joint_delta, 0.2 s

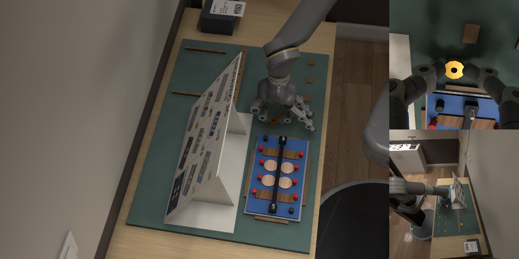R joints 42 35 64 134 -65 48 -151, 429 100 48, 2 0 -100, -94 -35 -2, 21, tips 0 -23 176, 30 108 170, 0 21 178, -30 114 166. Torso joints 728. Base. Camera 36 1221 1487, 32 -53 -78, -88 -47 -4

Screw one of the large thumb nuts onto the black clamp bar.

R524488530499519517460485t500510497i500501499m500486495r500492505 B500500500
